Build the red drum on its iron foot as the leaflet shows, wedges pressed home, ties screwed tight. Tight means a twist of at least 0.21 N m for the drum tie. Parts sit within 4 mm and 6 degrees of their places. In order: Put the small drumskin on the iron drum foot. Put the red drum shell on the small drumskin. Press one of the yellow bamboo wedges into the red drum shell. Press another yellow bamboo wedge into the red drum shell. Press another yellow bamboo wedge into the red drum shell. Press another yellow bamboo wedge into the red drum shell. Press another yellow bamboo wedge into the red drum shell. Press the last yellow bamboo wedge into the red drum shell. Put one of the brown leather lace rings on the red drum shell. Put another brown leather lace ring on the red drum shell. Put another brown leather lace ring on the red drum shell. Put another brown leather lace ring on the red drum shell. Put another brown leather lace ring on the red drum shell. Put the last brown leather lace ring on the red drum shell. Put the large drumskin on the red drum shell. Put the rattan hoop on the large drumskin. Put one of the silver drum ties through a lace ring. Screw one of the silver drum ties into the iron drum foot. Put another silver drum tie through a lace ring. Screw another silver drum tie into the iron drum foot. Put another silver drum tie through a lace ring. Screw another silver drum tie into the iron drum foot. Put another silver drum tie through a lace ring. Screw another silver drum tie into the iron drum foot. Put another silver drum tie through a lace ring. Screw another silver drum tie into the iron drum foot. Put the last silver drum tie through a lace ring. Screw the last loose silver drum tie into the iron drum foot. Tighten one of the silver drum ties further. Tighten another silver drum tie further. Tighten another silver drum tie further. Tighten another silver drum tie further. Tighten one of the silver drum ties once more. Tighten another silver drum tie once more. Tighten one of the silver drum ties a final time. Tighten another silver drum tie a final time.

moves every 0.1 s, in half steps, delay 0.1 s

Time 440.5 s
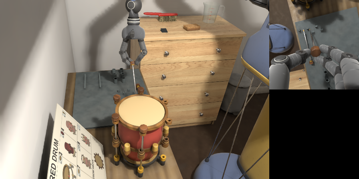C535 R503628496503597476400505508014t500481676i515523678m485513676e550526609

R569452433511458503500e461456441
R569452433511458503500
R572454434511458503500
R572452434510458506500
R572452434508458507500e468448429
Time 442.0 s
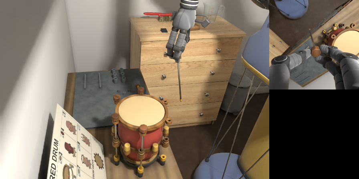C535 R542592439492600498452494412014t500481676i515523678m485513676e536473541

R480452409499458512500t500513495i500481493e507468436
R480452409499460512500e509474439
R482450408497460513500e510476445
R484452407495460512500e511478452
R482452408495458512500
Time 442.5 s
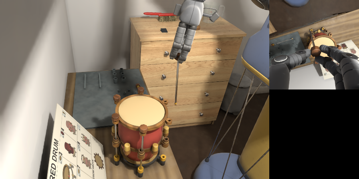C535 R536579415483598492490490401014t500481676i515523678m485513676e539464524

R480452409493458513500
R482456413493462513500
R488474432493470508500e501498475
R493496456496480505500
R497504481
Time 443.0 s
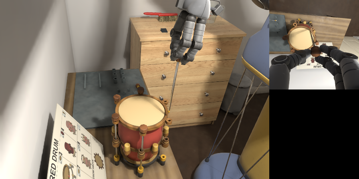C535 R531570394479596482523487404014t500481676i515523678m485513676e540462514

hold
R504498500498500501500
hold
R504498498
R504500498499500498500
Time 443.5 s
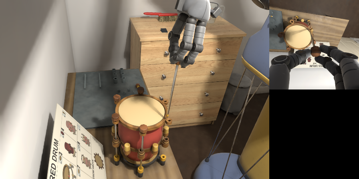C535 R531571393479596480526486404014t500481676i515523678m485513676e540463515

R504504500498500496500
R505506502498500496500
R505510502498500496500
R506514499
R505516497
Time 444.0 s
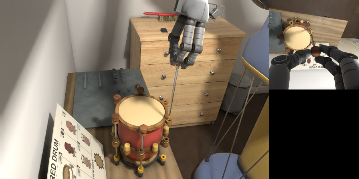C535 R531573393481596478525483405014t500481676i515523678m485513676e538466516

R503518496
R503524496
R504544498
R504562498i500480492m500498499e478536491
R502572499e476540488
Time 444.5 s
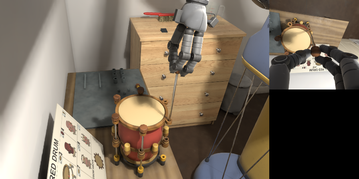C535 R531582393482596479525484405014t500481676i515523678m485513676e534471514

R502574499e474544489
R504568498e474542489
R504558498e477540489
R504560498e478540491
R504570500e476548488
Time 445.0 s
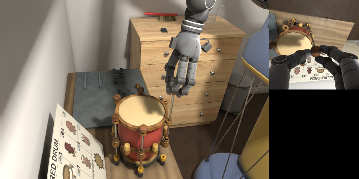C535 R531601393482596479525484405014t500481676i515523678m485513676e528481510

R504576498e473552487
R504576498e475552486
R502564499e479546490
R502548499e484538495
R504534498e487528497
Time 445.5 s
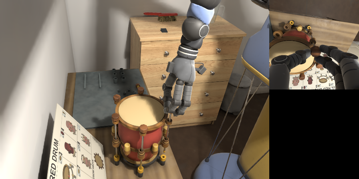C535 R531621393482596479525484405014t500481676i515523678m485513676e523493506

R506524499e490522498
R504516498e492516502
R504510498e494514501
R504504498e496508505
Re497504504
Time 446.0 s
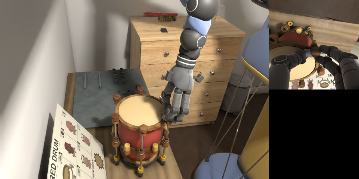C535 R531626393481596479525484405014t500481676i515522678m485513676e522496505

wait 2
Rt500507498i500489496m500499500
Rt500501500i500499500m500499500
Rt500499500i500501500m500501500
Rt500497500i500502500m500503500
Rt500496500i500503500m500504500
Rt500491500i500507500m500511501
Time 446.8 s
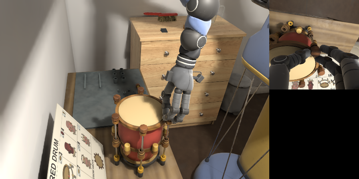C535 R531626393481596479525484405018t500479676i515525678m485514676e522496504

R504500500t500488500m500514501
Rt500487501i500503500
Rt500489501m500506501
Rt500491502
R502500499505490497500m500501501
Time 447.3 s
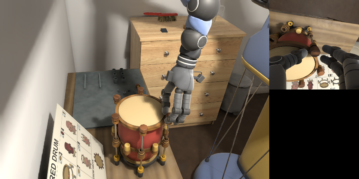C535 R532626393481596479525484405039t500468676i515530678m485528677e522496504

R503496496517470494500t500499501
R502496495525446492500t500501501e510482468
R502494495527426491500t500503500
R502490495525414492500t500503500e518470457
R501490497521410494500t500503500e522468455
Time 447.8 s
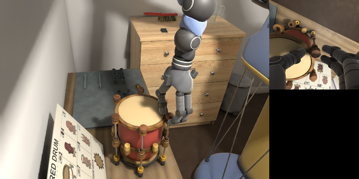C535 R532625392494599490564496423040t500467677i515530678m485529678e525490496

R500492496517408494500e523470457
R500496496511406495500e520472465
R502498495504404498500
R501498497501400502500e520470478
R503498496501398502500
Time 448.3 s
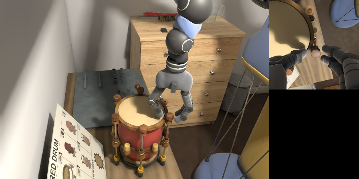C535 R532625392502600499600498501038t500469677i515530678m485529678e531481487

R504496494500398500500e526466476
R504498494500398500500
R504496494500398500500
R503498496500398500500e529468474
R504498498500398500500
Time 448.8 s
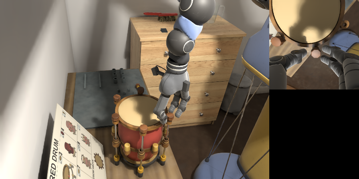C535 R532624391502600500557499582038t500469677i515530678m485529678e539471480

R505496497500398500500
R507496496498398501500e531470473
R506498499498396501500e535468471
R506498499500398500500
R506498499500398500500
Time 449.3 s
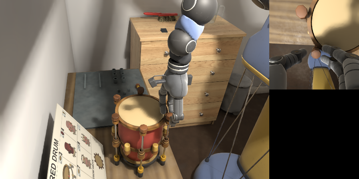C535 R533624390501600500465501594038t500469677i515530678m485529678e548462472

R504498500500398500500e535474468
R504498500500398500500
R504496500500396500500
R505496502498398501500e536480470
R504498503498398501500
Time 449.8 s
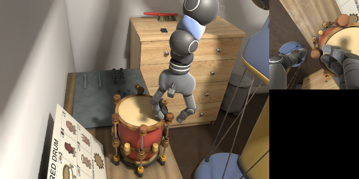C535 R533624391500600500403500525038t500469677i515530678m485529678e559455464

R504498503500412500500e513494486
R501498502500432500500e481510512
R501498502500460500500e472516521
R500498500500484500500
hold
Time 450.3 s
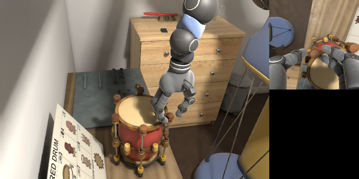C535 R533624391500600499407500464038t500469677i515530678m485529678e559454465

hold
hold
hold
Rt500507500i500493500m500494500
Rt500513500i500487500m500488500e486510507
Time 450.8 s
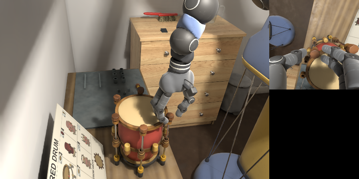C535 R533624391500600499407500463038t500470677i515530678m485529678e559454465

Ri500487500m500488500e480514510
Rt500504499i500497499m500498499
Rt500506497i500498498m500497498
R504500498t500510495i500496497m500494497
R504498498500506500500t500512495i500494497m500492497e486512507
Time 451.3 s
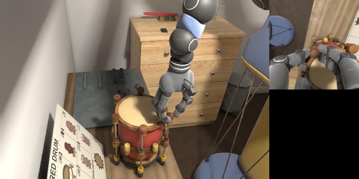C535 R533624391500600499407500464018t500479677i515519677m485521678e557456467

R503498496500528500500i500494499m500491498e472522519
R501498497500552500500i500495499m500491497
R502498495500578500500
R502500495500598500500
R502498495500604500500
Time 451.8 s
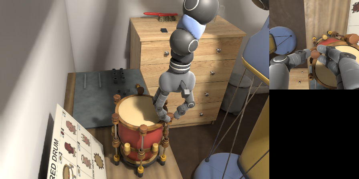C535 R533624391500600499400500509016t500480676i515516677m485521677e549462473

R500498496500604500500
R500500496500604500500e463538519
R500500496500604500500
R500500496500604500500
R501500497500604500500e466542522
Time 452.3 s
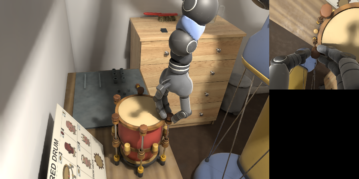C535 R532625391501600499451501587016t500481676i515517677m485521677e539471480

R499500498500606500500
R501500497500604500500
R501500497500602500500e472540519
R502500499499600498500
R502500499500600500500
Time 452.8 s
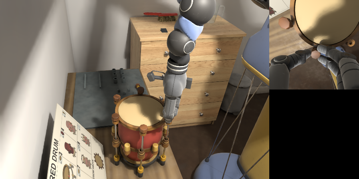C535 R532625391501600500544500590016t500481676i515517677m485522678e531481486

R502500499500600500500e475538517
R502500499500598500500
R504500498500598500500
R504500498500600500500t500508497i500494498m500490497e480538517
R504500498500600500500
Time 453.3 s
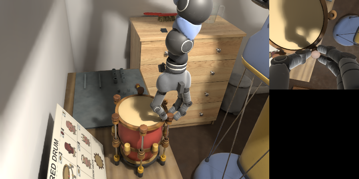C535 R531625392502600499598498518016t500481676i515517677m485521677e525491491

R504500498500598500500
R504500498500594500500e487526509
R504500498500592500500e495510503
R504498495501590502500
R504498495499594503500
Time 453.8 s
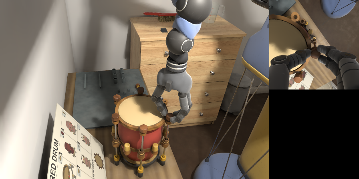C535 R532625393502600499576498435016t500481676i515517677m485521677e522496494

R503500496498598501500e486534512
R503500496500596500500
R503498496500596500500
R503500496500596500500e488534506
R503500496500596500500
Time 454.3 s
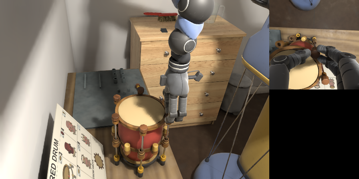C535 R533625393501600498496499400016t500480676i515516677m485520677e519505496

R502498495500584500500e500502496
R502498495500568500500e512468492
R503498496501544502500e513462491
hold
R502498499500504500500
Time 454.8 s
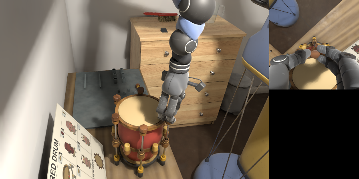C535 R533625392500600499440499420016t500480676i515516676m485520677e521501494

Rt500506498i500498499m500494498
Rt500507498i500497499
Rt500503499i500499499m500497499
Rt500500499i500499500m500499500
Rt500498500i500501500m500501500
Rt500497500i500503500m500503500
R502498499t500497500i500504500m500504500
Rt500495500i500507500m500505500
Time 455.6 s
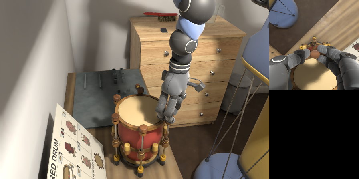C535 R533625392500600499439499420021t500477676i515519677m485522678e521501494

Ri500508501m500503500
Ri500505501
R504498498500486500500
R502498499500464500500
R500498500500438500500e508480498
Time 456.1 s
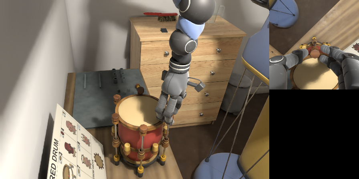C535 R533625392501600499446499416031t500473676i515526678m485526678e521500494

R500498500500416500500
R500496500501404502500e512472496
R500496500500402500500e512470494
R499496498500402500500
R499498498500402500500e513472491
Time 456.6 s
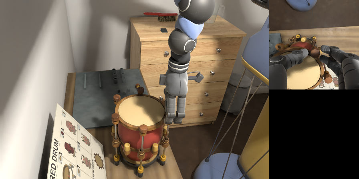C535 R532625393501600499524499403031t500473676i515526678m485526678e525492492

R501498497500402500500
R500498496500402500500e518470486
R498498496500404500500
R500496496500404500500e519470484
R501496497500402500500
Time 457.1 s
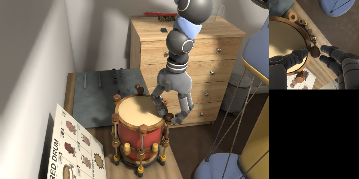C535 R532625392502600499591498459031t500473676i515526678m485526678e530483488

R502498495498400501500e523468479
R502498495498398501500
R503498496501398502500
R504498495501398502500e527468473
R504498494500398500500
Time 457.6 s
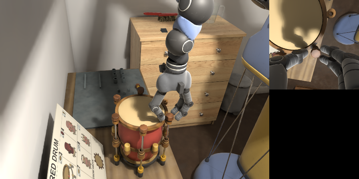C535 R532625391501600500587499550031t500473676i515526678m485526678e537474482

R504496495500396500500e530468471
R504498498500398500500
R505496497500398500500e532470470
R505498497500398500500
R505498497500396500500e535470468
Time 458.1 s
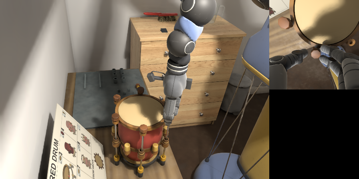C535 R532625391501600500509500600031t500473676i515526678m485526678e546464474

R505498497500398500500
R506496499500398500500e535474471
R504496500498398501500
R504498500498398501500e536476470
R505498502500398500500
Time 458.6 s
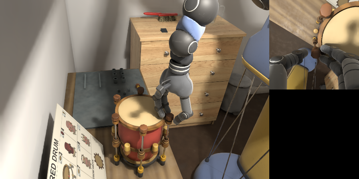C535 R533625391500600500423500564031t500473676i515526678m485526678e557456466

R504498503500398500500e539480467
R504498503500400500500
R503496501500414500500e511496490
R503498501500434500500e477512516
R501498502500462500500e472516519
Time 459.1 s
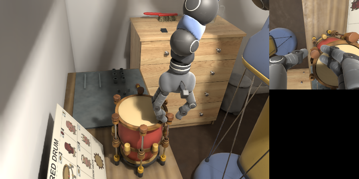C535 R533625391500600499402500482031t500473676i515526678m485526678e562453462

R503498501500486500500
R504498498
hold
Rt500502500i500499500m500498500
R502498499t500510500i500490500m500490500e488508504
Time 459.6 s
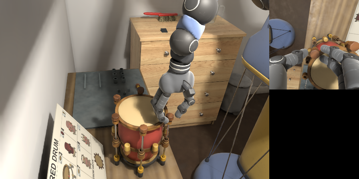C535 R534625391500600499404500471031t500473676i515526678m485526678e561454463

Rt500501500i500499500m500499500e481512512
Rt500500501i500500501m500499500
R502498499500502500500t500499500i500496500
R504498498500518500500t500500501i500496500e468522521
R504498495500540500500t500501500i500495500e440542544
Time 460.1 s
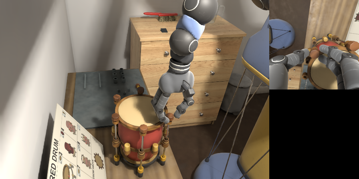C535 R533625391500600499404500473023t500476677i515521678m485523678e557456467

R501500497500566500500t500502499i500499500m500499500e437548544
R501500497502590499500t500507498i500497499m500495499
R503498496502600499500t500511496i500493497m500492498
R502498495500602500500t500512496i500492497m500491497
R502498495501602502500m500490497
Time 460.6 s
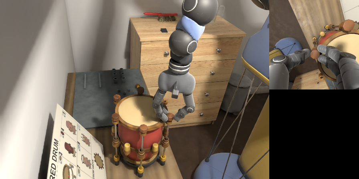C535 R533625391501600500411501545017t500480676i515517677m485521678e543466477

R500498496500604500500i500493498e469536518
R500498496500604500500
R501498497500602500500
R499498498500602500500i500492497
R499498498500602500500
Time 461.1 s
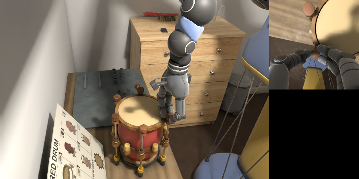C535 R532625391501600500486501599016t500481676i515517677m485521678e535476483

R501498497500602500500e472538516
R501498497500602500500
R502498499500602500500
R502498499500602500500e476540519
R502498499500602500500
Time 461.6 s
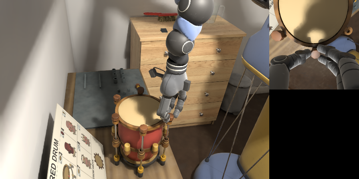C535 R531625392502600499573499569016t500481676i515517677m485521678e528486489

R504498498500600500500
R503498496500598500500e480536514
R503498496500598500500
R504498498500598500500e485532510
R503498496500594500500e492516506
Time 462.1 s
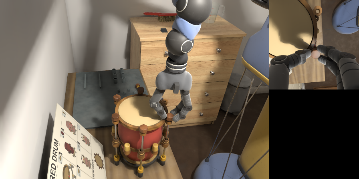C535 R532625393502600499598498483016t500481676i515517677m485521678e523495493

R503498496500590500500
R503498496500588500500e490522507
R503498496500592500500
R503498496501596502500
R503498496500598500500e488532506
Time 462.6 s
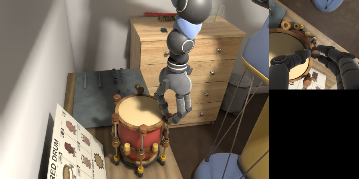C535 R532625393501600499551498414015t500481676i515516677m485521678e520501495

R504498495498598501500
R504498495498598501500
R502498495500598500500e493526499
R502498495500586500500e501502493
R502498495500568500500e507482492
